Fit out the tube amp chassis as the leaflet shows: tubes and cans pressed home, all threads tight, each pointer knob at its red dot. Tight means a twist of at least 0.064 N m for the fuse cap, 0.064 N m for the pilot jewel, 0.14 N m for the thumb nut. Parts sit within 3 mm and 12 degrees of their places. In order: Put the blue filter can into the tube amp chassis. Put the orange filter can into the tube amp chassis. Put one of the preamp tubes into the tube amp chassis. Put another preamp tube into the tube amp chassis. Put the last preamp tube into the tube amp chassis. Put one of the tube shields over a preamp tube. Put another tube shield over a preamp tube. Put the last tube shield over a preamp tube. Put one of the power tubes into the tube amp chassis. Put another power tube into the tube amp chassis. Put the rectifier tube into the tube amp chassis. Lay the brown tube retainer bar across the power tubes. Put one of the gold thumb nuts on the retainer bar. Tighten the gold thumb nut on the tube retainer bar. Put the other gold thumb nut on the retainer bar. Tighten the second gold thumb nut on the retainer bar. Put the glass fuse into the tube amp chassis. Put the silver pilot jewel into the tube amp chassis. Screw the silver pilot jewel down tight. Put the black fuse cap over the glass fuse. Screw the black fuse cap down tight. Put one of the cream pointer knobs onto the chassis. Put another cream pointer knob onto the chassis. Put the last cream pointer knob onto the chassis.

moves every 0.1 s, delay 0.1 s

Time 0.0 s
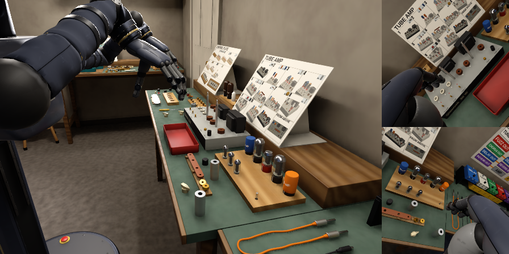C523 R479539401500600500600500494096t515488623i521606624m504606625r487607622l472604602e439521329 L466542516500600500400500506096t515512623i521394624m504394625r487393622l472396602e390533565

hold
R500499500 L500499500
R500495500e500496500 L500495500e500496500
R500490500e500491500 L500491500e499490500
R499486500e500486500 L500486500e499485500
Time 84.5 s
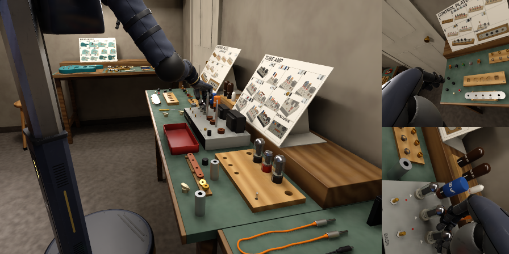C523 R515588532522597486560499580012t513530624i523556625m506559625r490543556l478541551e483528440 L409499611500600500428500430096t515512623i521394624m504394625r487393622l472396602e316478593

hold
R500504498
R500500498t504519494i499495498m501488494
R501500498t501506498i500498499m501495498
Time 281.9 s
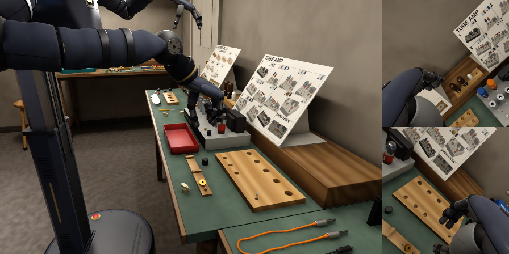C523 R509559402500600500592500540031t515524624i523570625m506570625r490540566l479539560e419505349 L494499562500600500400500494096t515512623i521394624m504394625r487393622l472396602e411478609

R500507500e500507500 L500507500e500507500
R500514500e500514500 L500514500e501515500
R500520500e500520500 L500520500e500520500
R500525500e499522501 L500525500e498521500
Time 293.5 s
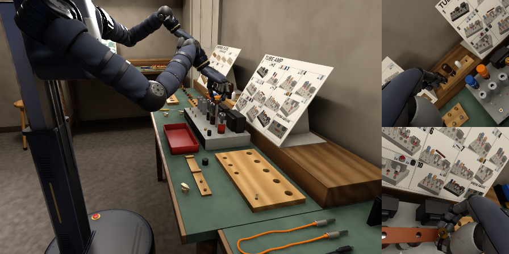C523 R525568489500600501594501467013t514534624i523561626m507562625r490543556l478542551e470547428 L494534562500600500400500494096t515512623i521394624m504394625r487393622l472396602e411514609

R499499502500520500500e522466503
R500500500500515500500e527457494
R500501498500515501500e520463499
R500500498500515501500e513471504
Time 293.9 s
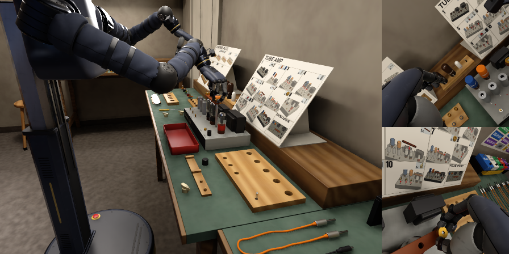C523 R525568490501600500576500435013t514534624i524561626m507562625r490543556l478542551e478533431 L494534562500600500400500494096t515512623i521394624m504394625r487393622l472396602e411513609

R500500499500515501500e509475507
R500501499500524501500e508467516
R500500499500535501500t502508498m499497500e505461526
R500499498500528500500t501503499i500497499m500499500e502474522
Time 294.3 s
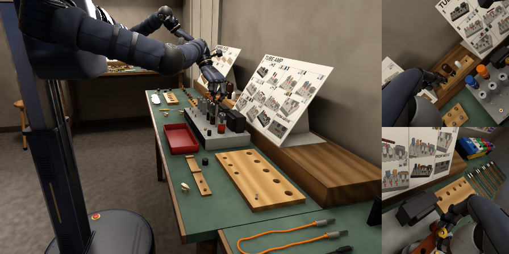C523 R525568489500600500556500417013t515533624i524561626m507561625r490543556l478542551e483520435 L494534562500600500400500494096t515512623i521394624m504394625r487393622l472396602e411513609

R500500499500512500500t499500500i500501500m500501500
Rt500499500i500503500m501503500
Rt500498500i500504500m500504500
Rt500497500i500504500m500505500
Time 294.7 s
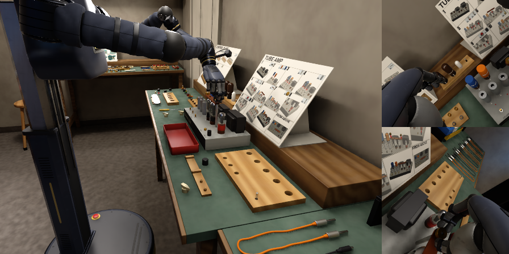C523 R526568489500600500533500406016t515531625i524562626m507562625r490543556l478542551e483514441 L494534562500600500400500494096t515512623i521394624m504394625r487393622l472396602e411513609

Rt500493499i500507500m500507500r500498503l501498502
Rt500492499m500505500r500499503l500499503
Rt500495500r500498506l501498505
Rt500499500i500501500r500500504l500499504
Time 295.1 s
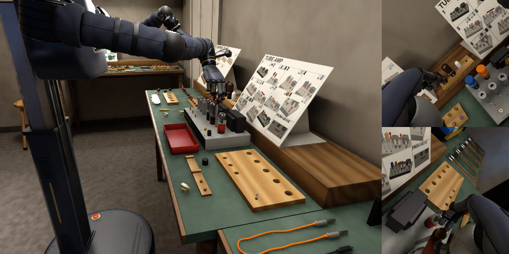C523 R526568489500600500533500406029t515525624i524569625m507569625r490542558l478541553e483514441 L494534562500600500400500494096t515512623i521394624m504394625r487393622l472396602e411513609

hold
Rr500500502l500500502
Rr500500502
Rr500500502l500500502
Rr500500502
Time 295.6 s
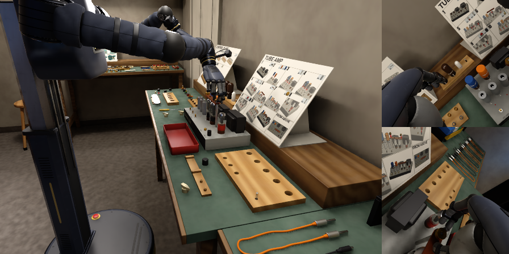C523 R526568489500600500533500406031t515524624i524570625m507570625r490541564l478540558e483514441 L494534562500600500400500494096t515512623i521394624m504394625r487393622l472396602e411513609

R499499500500499500500l501500501
R500499501496482498500r500499501e504491489
R500498501492460495500r500499501l501499501
R499498500493448495500e512482463
R498499499497445497500
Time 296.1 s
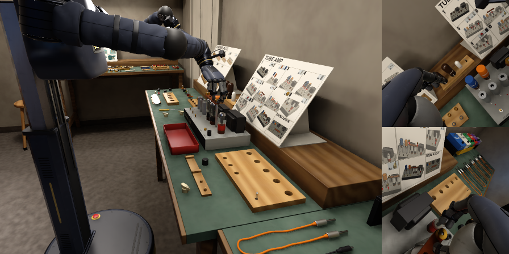C523 R526567490505600495558493419031t515524624i524570625m507570625r490541566l479539559e485511436 L494534562500600500400500494096t515512623i521394624m504394625r487393622l472396602e411513609

R499500498499445499500
R500500498500445500500e503484443
R500500498501445501500
R500499499501445501500e494488444
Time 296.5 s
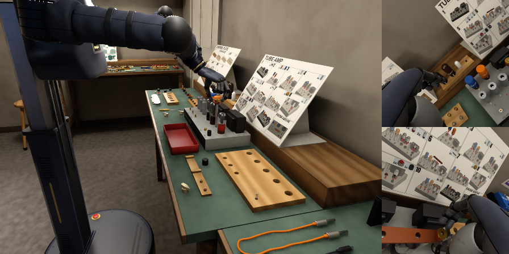C523 R526567489511599498599489487031t515524624i524570625m507570625r490540566l479539560e488504415 L494534562500600500400500494096t515512623i521394624m504394625r487393622l472396602e411514609

R500499499501447500500
R500499499501449501500e493481466
R501500499501457501500
R503498500502469500500
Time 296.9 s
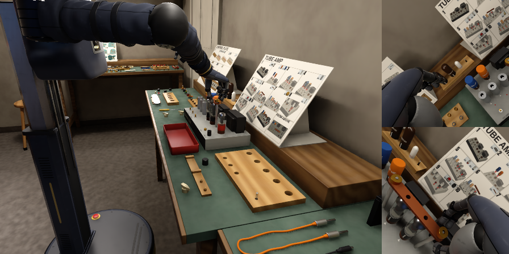C523 R525568489508600505579491561031t515524624i524570625m507570625r490540566l479539560e486498396 L494534562500600500400500494096t515512623i521394624m504394625r487393622l472396602e411514609

R502499501502477500500
R502498500501480500500
R502498500500480500500
R502499500500479500500
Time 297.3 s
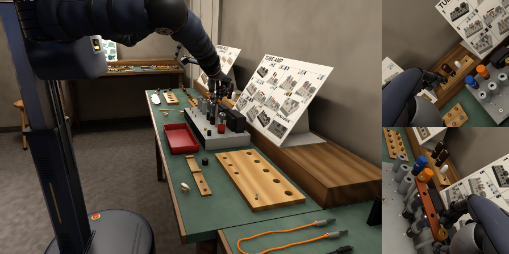C523 R525567489505599509549490587031t515524624i524570625m507570625r490540566l479539560e486491394 L494534562500600500400500494096t515512623i521394624m504394625r487393622l472396602e411514609

R501500500500476500500e498540495
R501501499500473500500e497551499
R501501499501472500500e497544507
R501500500501469500500e499536519
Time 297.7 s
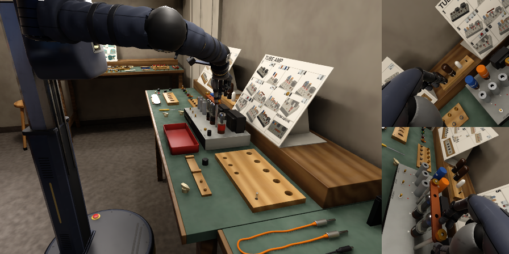C523 R526567489502600509517490598031t515524624i524570625m507570625r490540566l479539560e485504393 L494534562500600500400500494096t515512623i521394624m504394625r487393622l472396602e411513609

R501500501500459500500e503528539
R500501501500456500500t500504500i500495500m500495500
R499500501500471500500
Rt500504500i500495500m500495500
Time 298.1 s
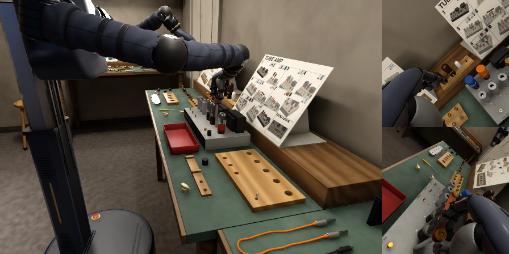C523 R526567489496599510463489592029t515524624i524569626m507569625r490540566l479539560e486516407 L494534562500600500400500493096t515512623i521394624m504394625r487393622l472396602e411513609

Rt500504500i500494500m500495500
Ri500495500m500495500
Rt500504500i500494500m500495500
Rt500504500i500494500m500499500
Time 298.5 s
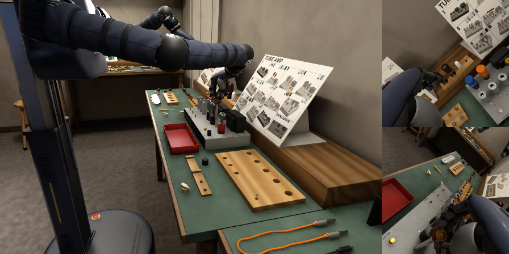C523 R526567489495599510455489589017t515530624i524562626m507562626r490540566l479539560e486516411 L494534562500600500400500494096t515512623i521394624m504394625r487393622l472396602e411513609

R500500501500499500500i500494500
R500500500500504500500t500503499i499498499m499497499
R500501499500524500500t500509497i499496498m499494498r500500498l500501498
R501501499499542499500t500509497i499498498m500495498r500500497l501500497e492495451
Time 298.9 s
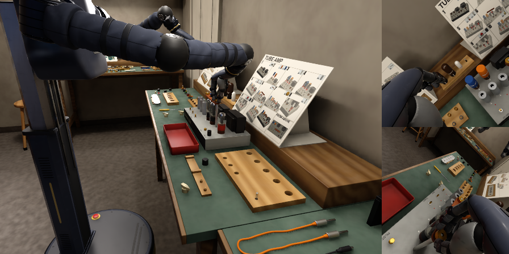C523 R526567489495599509456489589014t515530625i524558626m507561626r490540566l479539560e486516410 L494534562500600500400500494096t515512623i521394624m504394625r487393622l472396602e411513609

R500500499500543499500t501510497i499496498
R499500499501536500500t501510497i498494498m500495498r500500497l501500497e496483471
R500500500501531500500t501511497i498493498m499493497r500500497
R500500500500530500500t502513496i498492497m499491496l500500497e501474489
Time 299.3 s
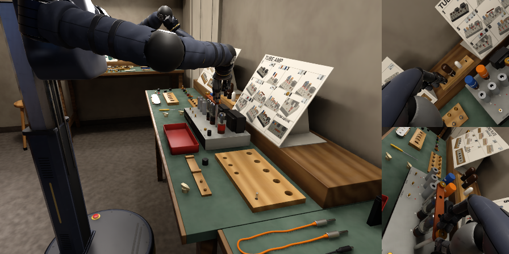C523 R525567489501600510512490599013t515532624i524559625m507561626r490540563l479539557e484512394 L494534562500600500400500494096t515512623i521394624m504394625r487393622l472396602e411513609

R500500499500529500500t502515495i498491497r500500497l500500498
R500500499501528500500l500500498e502484500
R500500499500527500500m500491496r500501497l500501498
R500500500500530500500t501513496i499492497
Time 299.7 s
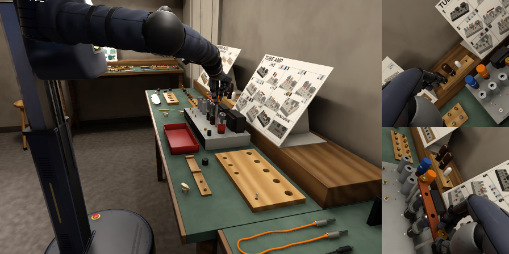C523 R525567489505599509551490585011t515533623i524558625m506560625r490540559l479539554e484503391 L494534562500600500400500494096t515512623i521394624m504394625r487393622l472396602e411513609

R500500500500537500500r500501498
R500500500500544500500t501514496i498491497r500501498l500501499
R500500500500550500500e507514536
R500500500500554500500r499501499l500501499
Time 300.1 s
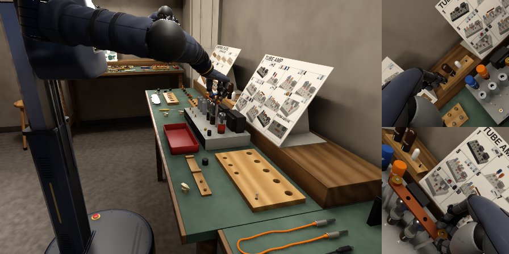C523 R525567489509600505587490548011t515533624i524558625m506560625r490541557l479540552e485509396 L494534562500600500400500494096t515512623i521394624m504394625r487393622l472396602e411513609

R500500500499556500500r499502499l500501499
R500500500499557500500e501512561
R500500499499557500500
R500500499499556500500e493504561
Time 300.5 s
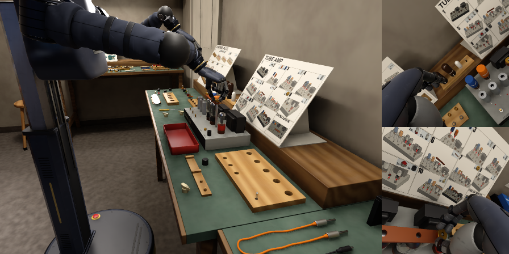C523 R526567490509600498595490470012t515532624i524558625m506560625r490543556l478542551e487514418 L494534562500600500400500494096t515512623i521394624m504394625r487393622l472396602e411514609

R499500499499553500500t502514496i499493497m500493497e492493558
R499500499499550500500t502515495i499492497e491481554
R499499499499538500500t501507498i499496499m500496499e492480544
R499499499500519500500t499500500i499500500m499500500
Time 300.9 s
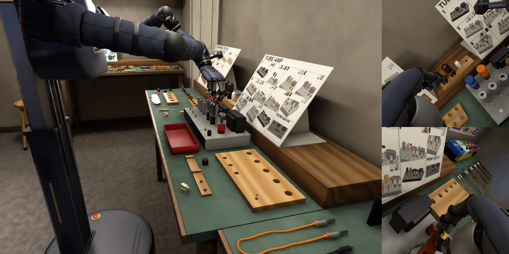C523 R526567490505599491545490411012t516532624i524558625m507560625r490543556l478542551e483512442 L494534562500600500400500494096t515512623i521394624m504394625r487393622l472396602e411513609

Rt499498500i499501500m500501500
R499500499500500501500t499497500i499502500m500503500
Rt500497500i500503500m500504500
Rt500493500i500510500m500508500r500499502l500499501
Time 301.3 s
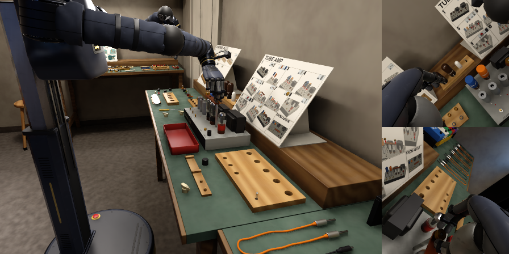C523 R526567489503599490529490405016t515529624i524560626m506561625r490543556l478542551e482510448 L494534562500600500400500494096t515512623i521394624m504394625r487393622l472396602e411514609

Ri500511499r501496503l501498505
Rt500497500i500507500m500505500r500499505l500499504
Ri500502500r500499504l501498504
Ri500499500r500501505l501499504
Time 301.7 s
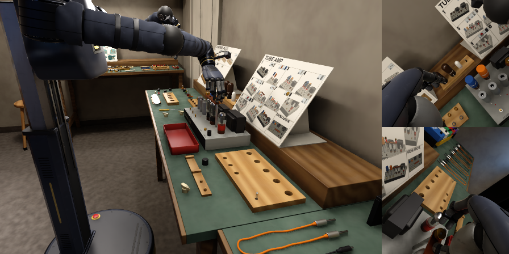C523 R526567490503599490529489405031t515523624i524571625m506569625r490540559l478540554e482510448 L494534562500600500400500494096t515512623i521394624m504394625r487393622l472396602e411514609

Rr500499505l501499504
hold
Rr500500502
Rr500500501l500500501
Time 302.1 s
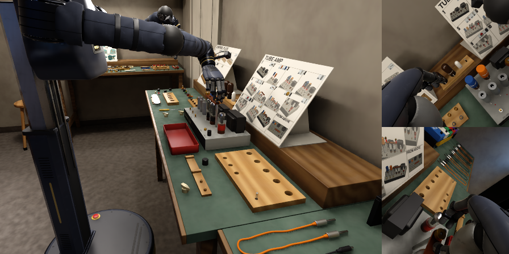C523 R526567489503599490530490405031t515524624i524570625m506570626r490540565l479539559e482510448 L494534562500600500400500494096t515512623i521394624m504394625r487393622l472396602e411514609

Rr500500501
R500500499500489500500
R500500499500469500500
R500500498500453500500
R499499498501447500500
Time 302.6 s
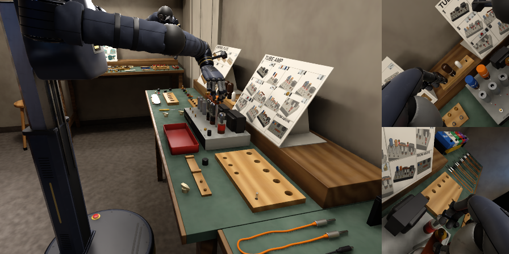C523 R526567490505599491549489413031t515524624i524570625m506570626r490540566l479539560e484509442 L494534562500600500400500494096t515512623i521394624m504394625r487393622l472396602e411513609

R498500498501445500500
R498500499500444500500
R499500499500444500500
R500499499501444500500e496489442
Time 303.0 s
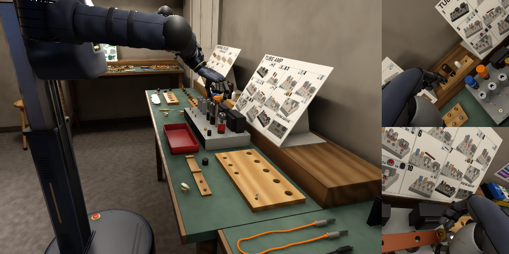C523 R526567489510599497596489475031t515524624i524570625m506570626r490540566l479539560e488504418 L494534562500600500400500494096t515512623i521394624m504394625r487393622l472396602e411513609

R500500499501445501500
R500500499501448501500e493484461
R500500499501452501500
R502498500501463500500
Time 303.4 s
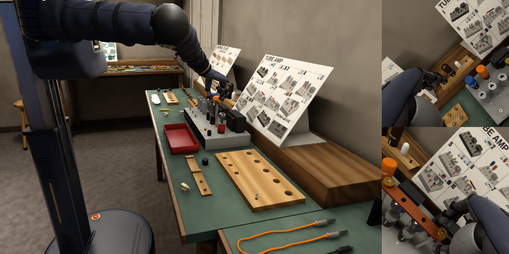C523 R525568489508600504585491552031t515524624i524570625m506570626r490540566l479539560e486498398 L494534562500600500400500494096t515512623i521394624m504394625r487393622l472396602e411513609

R502498500502474500500
R502500500501479500500
R502500499501480500500
R502499500500480500500
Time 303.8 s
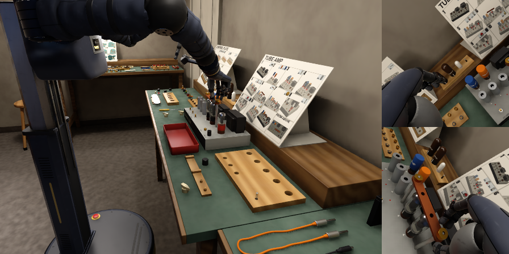C523 R525567489505600508553490584031t515524624i524570625m506570626r490540566l479539560e486492394 L494534562500600500400500494096t515512623i521394624m504394625r487393622l472396602e411514609

R502499500500478500500e499524496
R500500500500475500500e497544494
R500501499500473500500e497548501
R500500499500472500500e498540510
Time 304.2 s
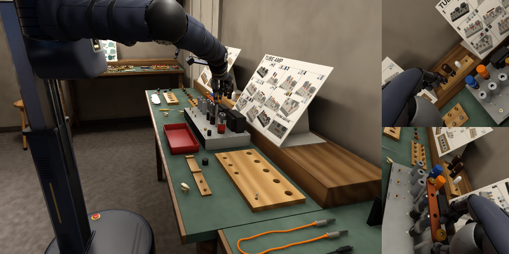C523 R526567489502600510524490597031t515524624i524570625m506570626r490540566l479539560e485500393 L494534562500600500400500494096t515512623i521394624m504394625r487393622l472396602e411513609

R501500500500466500500e500534524
R501501501500456500500
R500501501501459500500t500504500i500495500m500494500
R499499502501477500500
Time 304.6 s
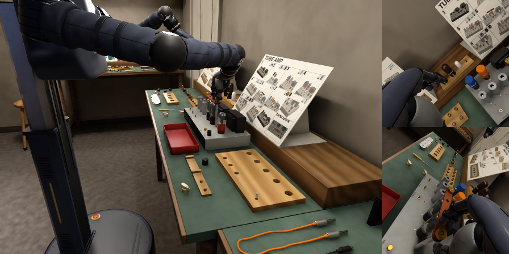C523 R526567489497599510473490596031t515524624i524570625m506570626r490540566l479539560e485515403 L494534562500600500400500494096t515512623i521394624m504394625r487393622l472396602e411513609

Rt500504500m500494500
Rt500504500i500495500m500494500
Rt500504500i500495500m500494500
Rt500504500i500495500m500494500
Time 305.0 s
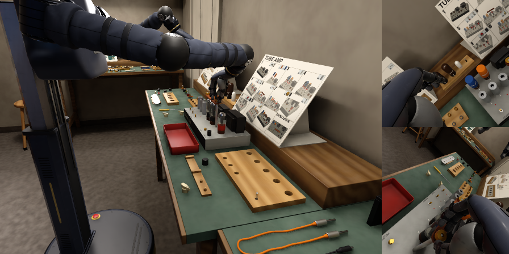C523 R526567489495599510454489588020t515529624i524564625m506563626r490540566l479539560e486515411 L494534562500600500400500494096t515512623i521394624m504394625r487393622l472396602e411513609

Rt500504500i500495500m500499499
Rt500499500i500495500
R501501499499510500500i500495500
R501501499499530499500t500505499i500499499m500497499
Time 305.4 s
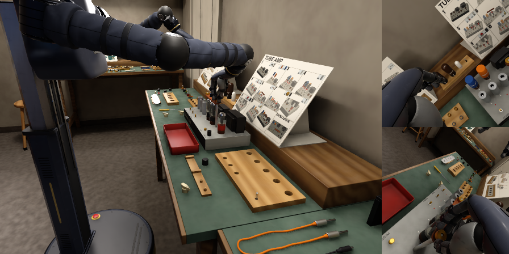C523 R526567489495599510455489588015t515530625i524559626m506561626r490540566l479539560e486515411 L494534562500600500400500494096t515512623i521394624m504394625r487393622l472396602e411513609

R500500498500543499500t500512497i499496498m500494498r500500498l500501498e493488450
R499499498501540500500t501517495i498493497m499492497r500500497l501500497
R499499499501533500500t502518494i498490496m499490496l501500497
R500500500501530500500t503516495m499489495r500500497l501501497
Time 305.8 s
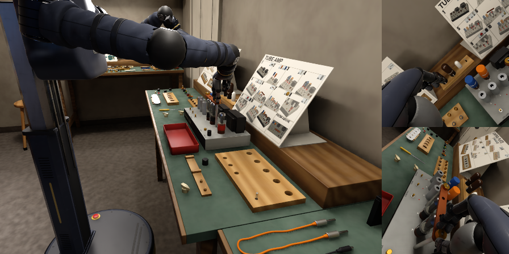C523 R526567489500600510502490600012t514533624i524559626m506561626r490540564l479539558e484511395 L494534562500600500400500494096t515512623i521394624m504394625r487393622l472396602e411513609

R499500500501529500500t503515495r500500497l501500497
R499499500500528500500m500490496l500500498e499488493
R499499500500528500500r500500497l500500498
R499499500501528500500
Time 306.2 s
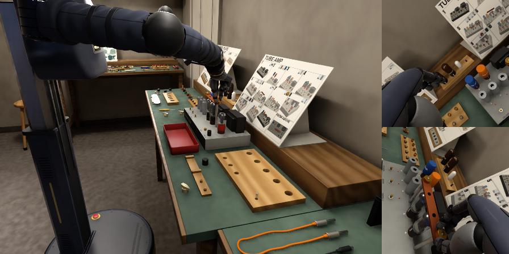C523 R526567489505600509543490590011t515533624i525558625m506560625r490540561l479539555e484504391 L494534562500600500400500494096t515512623i521394624m504394625r487393622l472396602e411513609

R499500500500532500500r500501497l500501498
R499500500500539501500
R499499500500546500500
R500499501500551500500i497491497m499489495r499501499l500501499e507514539
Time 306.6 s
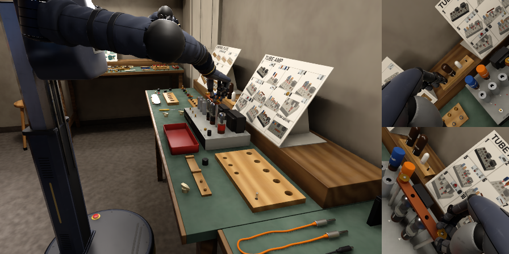C523 R526567489508600506580490560011t515533624i525558625m506560626r490541558l479540553e484509393 L494534562500600500400500494096t515512623i521394624m504394625r487393622l472396602e411514609

R500500501500555500500
R500500501499557500500
R500500500499557500500m500491496r500501499l500501499e500512562
R500500500499557501500e496507563
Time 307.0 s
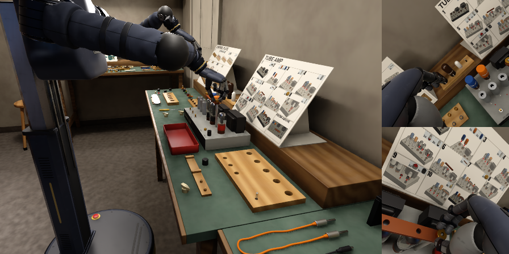C523 R526567489510599500599490486011t516532624i524558625m505558625r490541557l478541552e486516412 L494534562500600500400500494096t515512623i521394624m504394625r487393622l472396602e411514609

R499500500499557501500e495494563
R499500500498555501500e492486561
R499500500498551501500t501515496i499493498m500493497r500501499e490478557
R499499500499534501500t500506499i500497499m500497499r500501500e492480539
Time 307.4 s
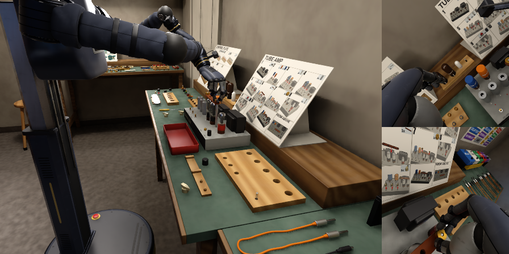C523 R526567489506600492557490418011t516531624i524558625m506558625r490542556l478542551e484514438 L494534562500600500400500494096t515512623i521394624m504394625r487393622l472396602e411513609

R499499500500514500500t500499500i500501500m500501500r500499500
Rt500498500i499502500m500501500r500499500
Rt500497500i499503500m500502500
Rt500496500i500504500m500504500
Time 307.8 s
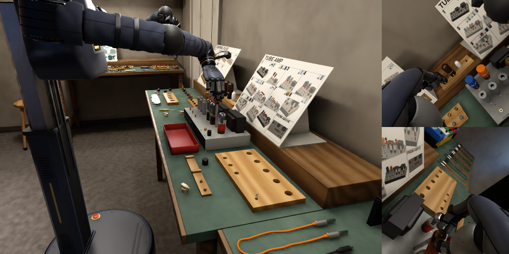C523 R526567489503599490529490405015t515530625i524560626m506560626r490542556l478542551e482509448 L494534562500600500400500494096t515512623i521394624m504394625r487393622l472396602e411514609

Rt500492500i500510500m500509500r500499502l500498503
Rt500495500i500508500r500499506l500499503
Rt500498500r500499505l501498506
Rm500502500l501500504
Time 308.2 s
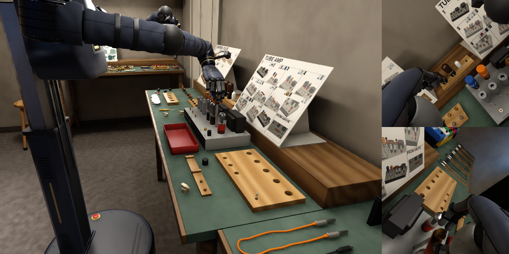C523 R526567490503599490530490405030t515523625i524568626m506568626r490541558l478541553e482509448 L494534562500600500400500494096t515512623i521394624m504394625r487393622l472396602e411514609

Rr500501504l500500503
Rl500500502
hold
Rr500500502
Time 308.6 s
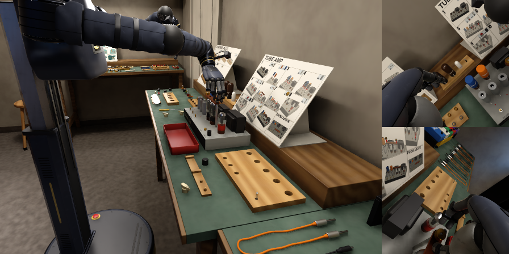C523 R526567489503599490530490405031t515524625i524569626m506569626r490541564l478540557e482509448 L494534562500600500400500494096t515512623i521394624m504394625r487393622l472396602e411514609

Rr500499501l500500501
R500500499500499500500r500499501
R500500500500483500500r500499501l500499501
R500500500500463500500
R499500498500451500500t499500500
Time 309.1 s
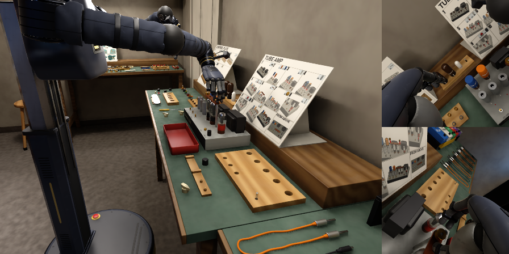C523 R526567490504599491539490408030t515524625i524569626m506569626r490540566l478540559e483509445 L494534562500600500400500494096t515512623i521394624m504394625r487393622l472396602e411514609

R499500497500447500500l501500500
R499500498500445500500
R499500499500444500500
R499500499501444500500
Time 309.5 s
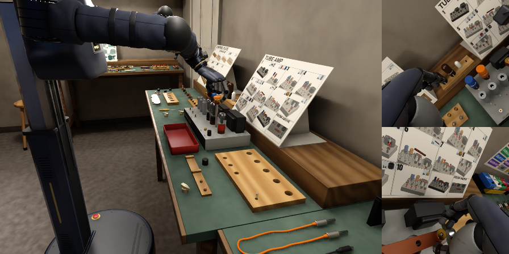C523 R526567489510599495591489461030t515524624i524570626m506570626r490540566l479539559e488504423 L494534562500600500400500494096t515512623i521394624m504394625r487393622l472396602e411514609

R500500499501444501500
R500499499501446500500e493487452
R500500499501449500500
R501499499501455501500
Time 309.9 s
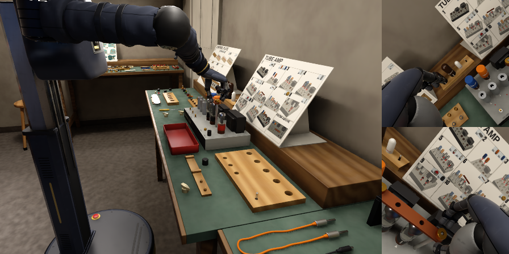C523 R525568489509600503591490540030t515524624i524570626m506570626r490540566l479539559e487500400 L494534562500600500400500494096t515512623i521394624m504394625r487393622l472396602e411514609

R502498500501466500500
R502498500501476500500
R501500500501480501500e501484505
R502499500501480500500
